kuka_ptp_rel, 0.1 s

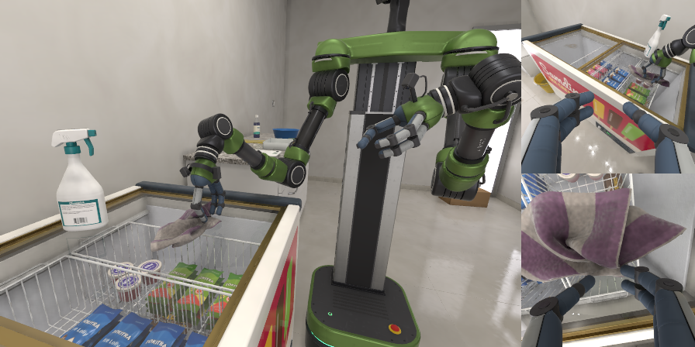R joints 34 27 99 20 -92 161, 566 -497 884, -2 7 -100, -99 11 2, 35, tips 0 -27 145, 12 25 147, -12 25 147. L joints -15 36 106 72 -107 71, 598 -109 1098, 45 -72 -53, -85 -53 0, 40, tips 0 29 145, 12 -28 147, -12 -28 147. Torso joints 512. Camera 1123 -187 1163, -93 -27 -25, -29 96 1

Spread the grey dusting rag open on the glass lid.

R: PTP_REL {A1 -0.06, A2 -0.43, A3 -0.44, A4 -0.03, A5 0.84, A6 -0.25}
R: GRIP(35.7)
L: GRIP(40.4)
